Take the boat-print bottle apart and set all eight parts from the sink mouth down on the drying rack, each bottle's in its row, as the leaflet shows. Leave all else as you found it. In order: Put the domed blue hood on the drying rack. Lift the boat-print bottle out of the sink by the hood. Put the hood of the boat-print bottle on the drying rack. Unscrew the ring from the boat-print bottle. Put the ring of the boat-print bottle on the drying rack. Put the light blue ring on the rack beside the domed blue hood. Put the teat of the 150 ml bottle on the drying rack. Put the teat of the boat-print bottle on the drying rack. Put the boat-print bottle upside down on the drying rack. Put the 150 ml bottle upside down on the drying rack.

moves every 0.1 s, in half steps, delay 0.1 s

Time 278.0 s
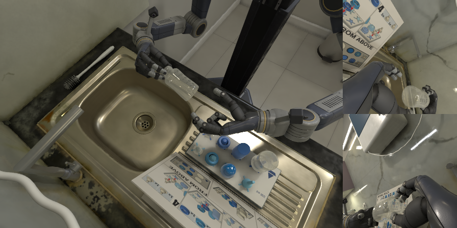C566 R498610336572509431445447435028t515524624i524567625m506566625r490543556l478542551e528652434 L526612309428494569568472568076t515499625i524408625m506407625r490460566l478460559e652623322

L498498507
hold
hold
R500498503
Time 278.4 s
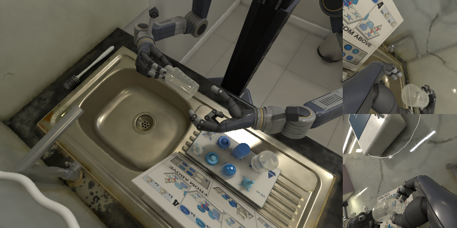C566 R498609336572507431444447437028t515523624i524567625m506566625r490543556l478542551e528652434 L525612311428493569568471567076t515499625i524408625m506407625r490460566l478460559e651623321

hold
L501500501
L500500500
hold
Rm501493498
hold
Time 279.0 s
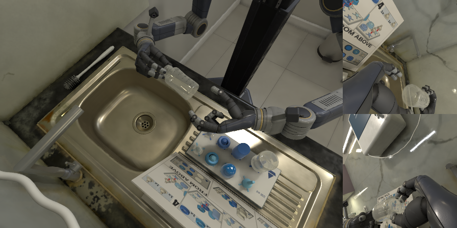C566 R498609336572507431444447436028t516523624i524567625m506566625r490543556l478542551e528652434 L525612310428493569568471567076t515499625i524408625m506407625r490460566l478460559e651623321

hold
L495498510m500501500
L489498515t501494500i500503500m500503500r500500499
L486496518t500498500r501500500
